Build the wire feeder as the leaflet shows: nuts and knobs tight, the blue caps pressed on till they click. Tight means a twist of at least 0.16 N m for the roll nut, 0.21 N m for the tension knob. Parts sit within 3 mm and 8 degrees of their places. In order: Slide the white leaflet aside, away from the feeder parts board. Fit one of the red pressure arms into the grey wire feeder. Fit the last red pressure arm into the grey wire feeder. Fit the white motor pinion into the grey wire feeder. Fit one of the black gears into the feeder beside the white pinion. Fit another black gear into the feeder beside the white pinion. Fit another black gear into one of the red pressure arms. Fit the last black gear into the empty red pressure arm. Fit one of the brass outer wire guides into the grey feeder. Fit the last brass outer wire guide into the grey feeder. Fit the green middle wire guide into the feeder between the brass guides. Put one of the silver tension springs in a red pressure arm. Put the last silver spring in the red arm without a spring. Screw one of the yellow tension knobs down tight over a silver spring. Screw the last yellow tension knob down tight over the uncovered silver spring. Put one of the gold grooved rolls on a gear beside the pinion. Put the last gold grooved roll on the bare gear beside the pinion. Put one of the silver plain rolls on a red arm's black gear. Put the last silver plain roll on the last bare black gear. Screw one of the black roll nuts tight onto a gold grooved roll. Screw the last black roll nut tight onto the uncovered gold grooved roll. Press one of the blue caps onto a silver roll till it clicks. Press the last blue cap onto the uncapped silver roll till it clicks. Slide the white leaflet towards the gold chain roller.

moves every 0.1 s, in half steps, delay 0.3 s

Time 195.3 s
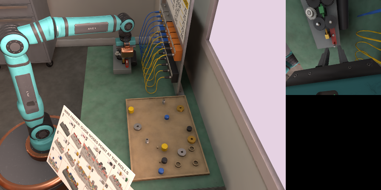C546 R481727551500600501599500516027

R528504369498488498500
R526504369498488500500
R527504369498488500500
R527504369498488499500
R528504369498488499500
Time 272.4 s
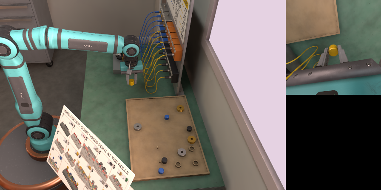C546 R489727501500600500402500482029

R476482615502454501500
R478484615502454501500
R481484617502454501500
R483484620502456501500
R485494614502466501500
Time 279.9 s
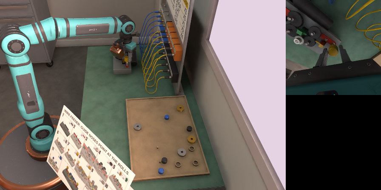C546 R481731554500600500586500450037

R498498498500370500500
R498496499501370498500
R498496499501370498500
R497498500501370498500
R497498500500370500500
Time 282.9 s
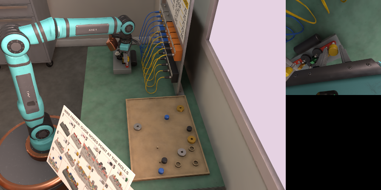C546 R481731554500600500480500402037

R500496498500508500500
R500496498500546500500
R500496498500588500500
R499496498500618500500
R499496498500628500500
R499496498500630500500
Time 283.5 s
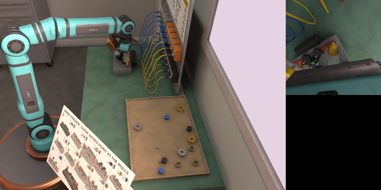C546 R481731554500600500473500404029

R499496499500632500500
R499496497500632500500
R499496497500632500500
R498496498500630500500
R498496496500630500500
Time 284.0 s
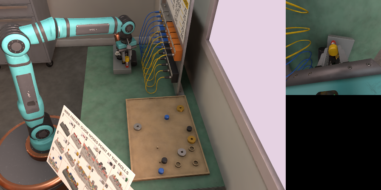C546 R481731554500600500406500465029

R497496497500630500500
R496496497500630500500
R496496498500630500500
R497496497500630500500
R497496498500630500500
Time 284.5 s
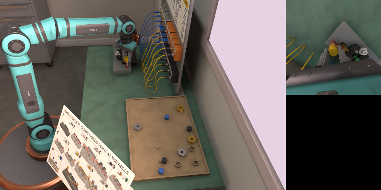C546 R481731554500600500420500560029

R496496499500630500500
R496496498500630500500
R496496498500630500500
R498496499500630500500
R497496499500630500500
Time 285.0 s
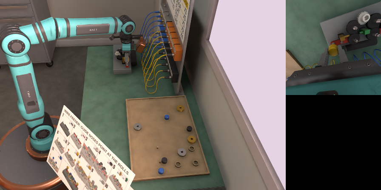C546 R481731554500600500507500600029

R497496500500630500500
R497496500500630500500
R497496501500630500500
R498496499500630500500
R498496500500630498500
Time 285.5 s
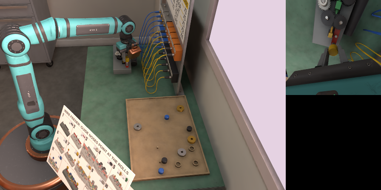C546 R481731554500600500588500548029

R498496500500626498500
R498496501500604500500
R497494499500576500500
R499494498500544500500
hold
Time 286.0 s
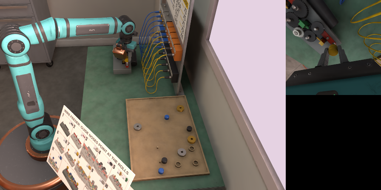C546 R481731554500600500588500452029

hold
hold
hold
hold
hold
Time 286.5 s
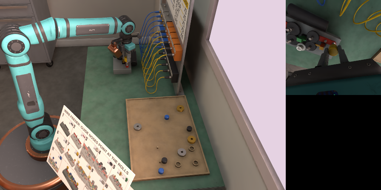C546 R481731554500600500566500425029

R498492499
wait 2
R498492499498500499510
R498492499498500499508
hold
R498498499500500500500
R500500500500476500500
R498498499500434500500
R499498499500396500500
R497498500500376500500
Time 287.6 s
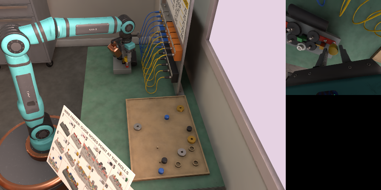C546 R481730554500600500566500425037

R497498499500370500500
R498498501500370500500
R498498498500370500500
R498498498500370500500
R498498499500370500500
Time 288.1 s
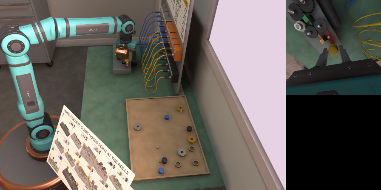C546 R481730554500600500599500487037

R498498499501370498500
R498498499501370498500
R499496498500370500500
R499496498500370500500
R498498501500370500500
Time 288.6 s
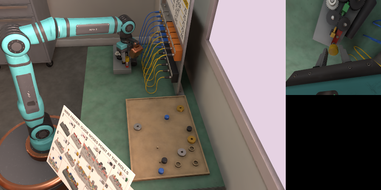C546 R481730554500600500565500576037

R498498498500370500500
R498498498500370500500
R499498498500370500500
R498498499502370501500
R498498499500370500500
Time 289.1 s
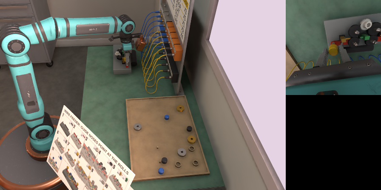C546 R481730554500600500471500596037

R499498498500370500500
R497498499500370500500
R498496501500370500500
R498496500500370500500
R500498500500372500500
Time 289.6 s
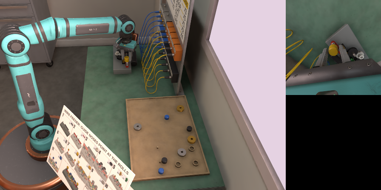C546 R481730554500600499404500527037

R499498497499372502500
R498498499499370502500
R498498499500384500500
R499498498500408500500
R499498498500440500500
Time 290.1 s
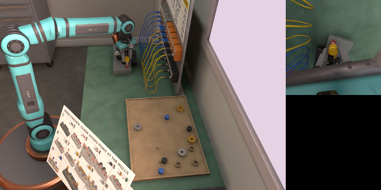C546 R481730554501600500425500434037

hold
R498500500
hold
R498500498500500500500
R498498498500500500463
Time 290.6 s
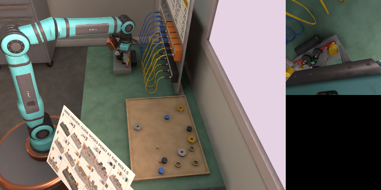C546 R481730554500600500479500402037

hold
hold
hold
R498496498500524500500
R498496498500566500500
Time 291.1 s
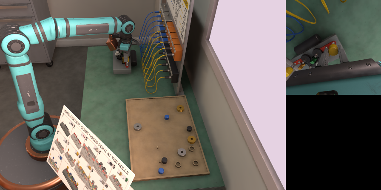C546 R481731554500600500480500402029

R498496499500606500500
R499496498500624500500
R499496498500630500500
R499496498500632500500
R498496499500632500500
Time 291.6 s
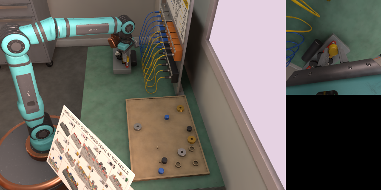C546 R481731554500600500442500419029

R499496497500630500500
R499496498500630500500
R498496498500630500500
R498496498500630500500
R497496497500630500500
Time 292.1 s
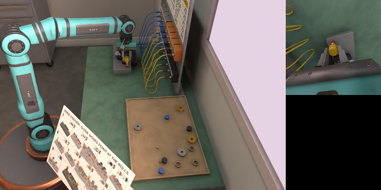C546 R481731554500600500400500505029

R496496498500630500500
R497496497500630500500
R497496498500630500500
R496496498500630500500
R497496497500630500500
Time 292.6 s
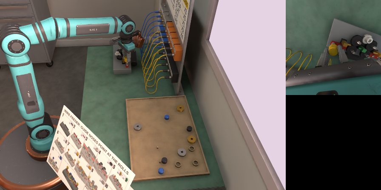C546 R481731554500600500450500587029

R496496498500630500500
R498496498500630500500
R497496499500630500500
R497496499500630500500
R497496500500630500500
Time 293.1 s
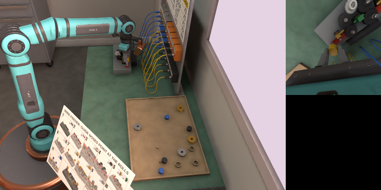C546 R481731554500600500546500589029

R498496499500630500500
R498496499500630500500
R498496500500630500500
R498494500500630500500
R498494498500616500500
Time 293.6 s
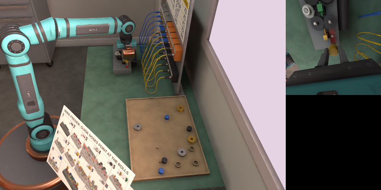C546 R481731554500600500600500510029

R497494499500592500500
R497494499500560500500
R499494498500530500500
hold
hold
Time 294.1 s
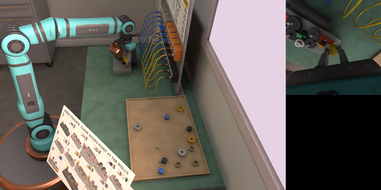C546 R481731554500600500572500430029

hold
R498494499500500500510
R498494499500500500508
hold
hold
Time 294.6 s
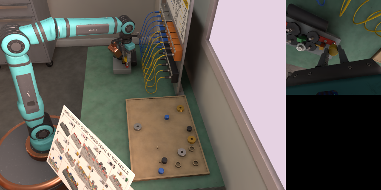C546 R481731554500600500566500425030

R498500499500476500500
R497500500500434500500
R497498500500396500500
R497498500500376500500
R499498498500370500500
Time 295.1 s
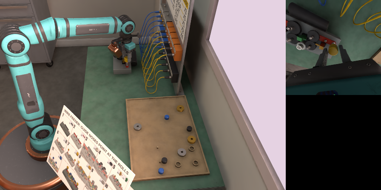C546 R481730554500600500571500430037

R499498498500370500500
R498498498500370498500
R498498500500370498500
R498496499501370498500
R498496499500370500500
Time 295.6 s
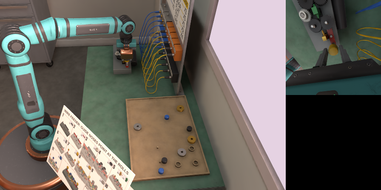C546 R481730554500600500599500516037

R498498499500370500500
R499498498500370500500
R499498498500370500500
R497498499500370500500
R498498498500370500500
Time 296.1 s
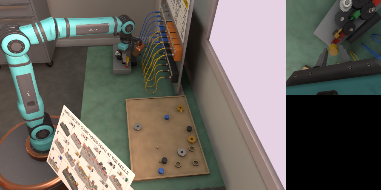C546 R481730554500600500540500592037

R498498500500370500500
R498498499500370500500
R498498499500370500500
R498498499502370501500
R499496498501370502500
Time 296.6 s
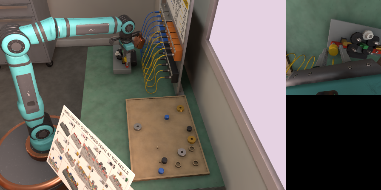C546 R481730554500600499444501583037

R499498498500370500500
R499498498500370500500
R498498498500370500500
R498498500500370500500
R498498499500370500500
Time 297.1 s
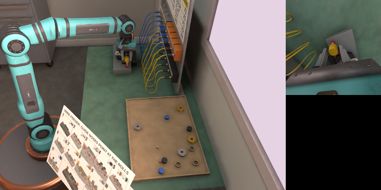C546 R481730554500600500400500498037

R498496499500370500500
R498496499500384500500
R499498498500410500500
R500498500500442500500
R500500500500470500500
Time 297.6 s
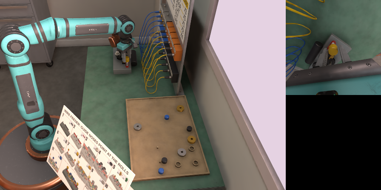C546 R481730554501600500448500415037

hold
hold
hold
R498498498500500500463
hold
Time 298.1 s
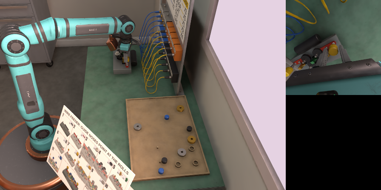C546 R481731554500600500480500402037

hold
hold
R498498498500508500500
R498498498500546500500
R498498498500588500500
R498498499500618500500
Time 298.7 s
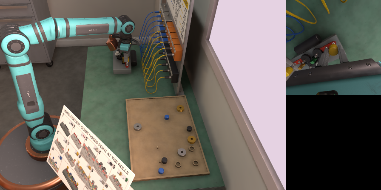C546 R481731554500600500480500402029

R497498499500628500500
R497498500500630500500
R499498499500630500500
R498498499500630500500
R498498499502630501500
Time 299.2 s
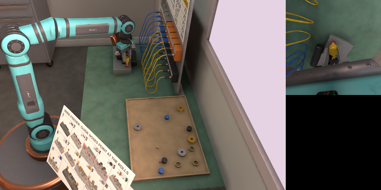C546 R481731554501600500420500440029

R498498498502630500500
R498498498502630500500
R498498499500630500500
R497498499500630500500
R497498500500630500500
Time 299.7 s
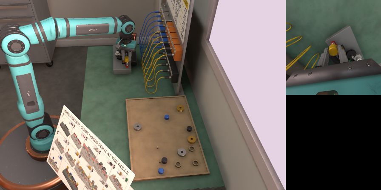C546 R481731554500600500406500534029

R498498499500630500500
R498498499500630500500
R498498499500630500500
R498496498500630500500
R498496498500630500500
